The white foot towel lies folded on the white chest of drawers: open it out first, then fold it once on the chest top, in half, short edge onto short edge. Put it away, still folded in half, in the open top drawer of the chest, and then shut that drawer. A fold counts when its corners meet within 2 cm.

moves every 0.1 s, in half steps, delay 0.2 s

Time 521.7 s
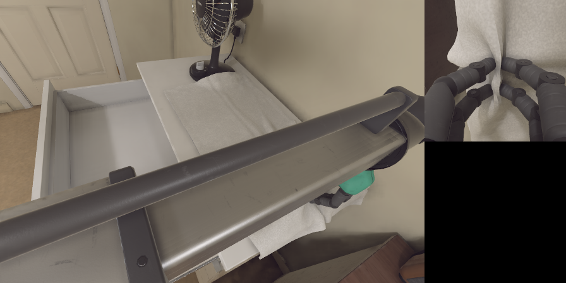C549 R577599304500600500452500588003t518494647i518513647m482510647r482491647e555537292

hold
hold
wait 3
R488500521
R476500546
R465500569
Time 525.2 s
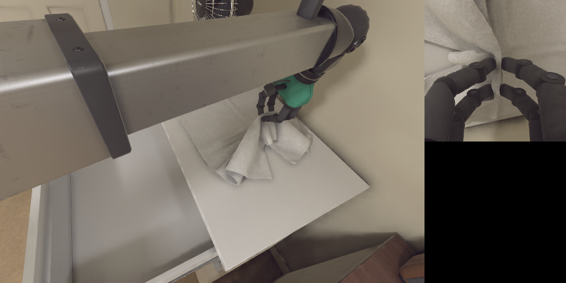C549 R551581353489597523454474585003t518494647i518513647m482510647r482492647e538522324

R491496517506500502500
R479492538513500507500
R469488558517500507500
R463484569519500508500
R460484575515500507500
R460488577512500507500
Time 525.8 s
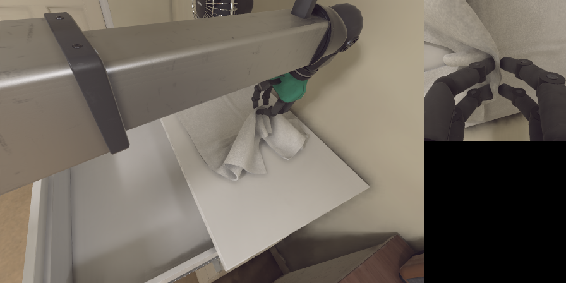C549 R545579363484593533455463582003t518495647i518513647m482510647r482492647e534522328

R458494581
R458498579
R458500579
R460502577498500498500
R467504562496500498500
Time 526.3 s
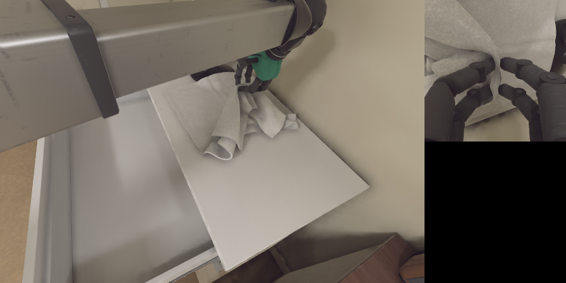C549 R533577385481590539457457579003t518495647i518513647m482511647r482492647e526521346

R479504540496500498500
R490502519
hold
hold
hold
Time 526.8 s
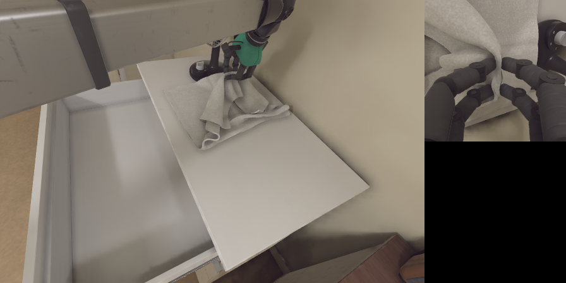C549 R527578397482591537456459580003t518495647i518513647m482511647r482492647e520521357

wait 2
R500500500
R500504500
R500516500e500518500
R500534500e500532502
R500548500e500542504
R500554500e498544506
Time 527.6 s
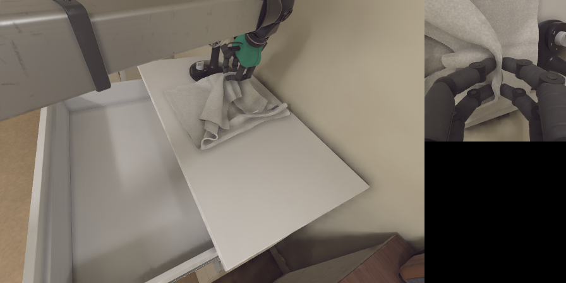C549 R527580397482591537456459580003t518495647i518513647m482511647r482492647e520525356

R500554500e498544506
R500552500e500542502
R500542500e502542496
R500524500e502526496
hold
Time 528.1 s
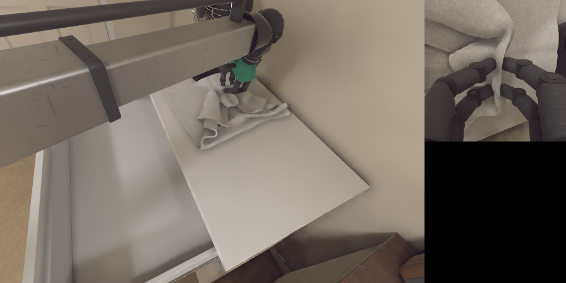C549 R527593397483592536456460580003t518495647i518513647m482511647r482492647e520538357

hold
hold
R493500513
R486500527
R483500535
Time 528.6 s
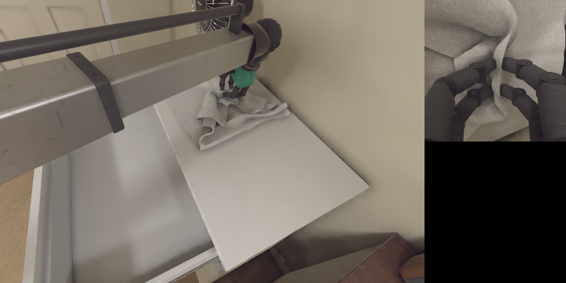C549 R527595397482591537456459580003t518495647i518513647m482511647r482492647e520539358

R486500531
R491500517
hold
hold
hold
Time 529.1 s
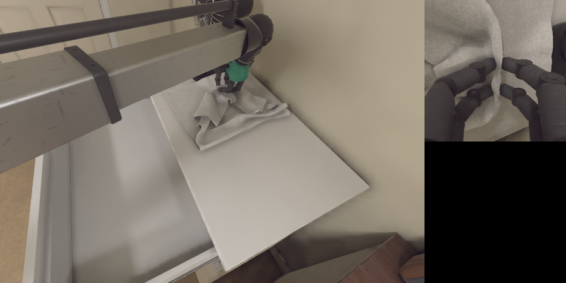C549 R523595404482591537456459580003t518495647i518513647m482511647r482492647e517539363

R500500502t500508496i500486494m500486494r500512494
Rt500497498i500496497m500497497r500501497
Rt500482500i500511499m500513500r500485500
Rt500476500i500518500m500520500r500479500
Rt500478501i500519501m500521501r500478501
Rt500489500i500511500m500512500r500488500
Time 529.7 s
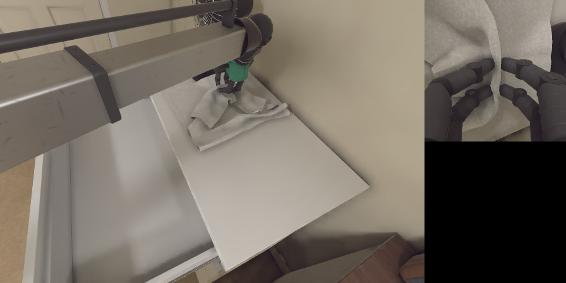C549 R523595404482591537456459580017t518484646i518517646m482516646r482485646e517539363

Rt500497500i500504500m500504500
hold
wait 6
R500498500
R500486500e500486500
R500468500e500470500
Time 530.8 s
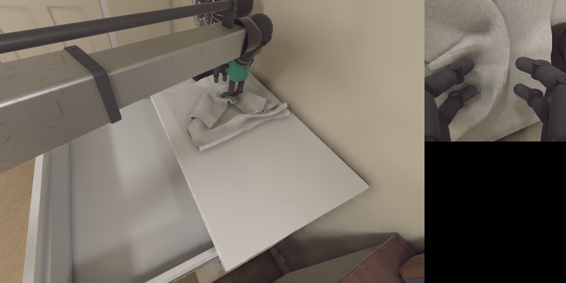C549 R523595404482591537456459580047t518469647i518531647m482531647r482469646e517539363

R500456500e502458498
R500452500e502456498
R500458500e500456500
R500470500e500468502
hold
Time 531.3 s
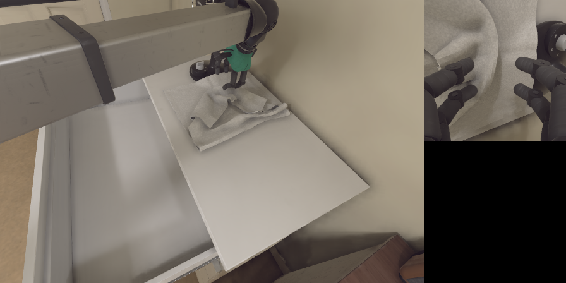C549 R523584404482591537456459580047t518469647i518531647m482531647r482469646e517528363

hold
R500502498498500500500
R505506484492500497500
R508512471485500493500
R513518457477500488500
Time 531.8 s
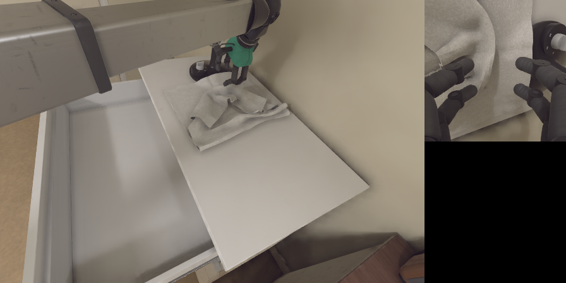C549 R524583403483592534455462581047t518469647i518531647m482531647r482469646e517526363

R516520445469500486500
R519516439467500485500
R518512443469500486500
R514506455475500488500
R508502471481500490500
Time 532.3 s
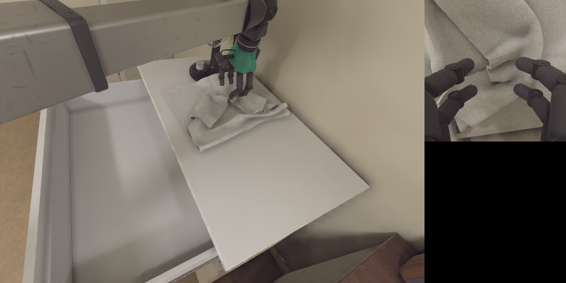C549 R529588388496600509452490587047t518469647i518531647m482531647r482469646e515526364

R505500484
hold
hold
hold
R500494500
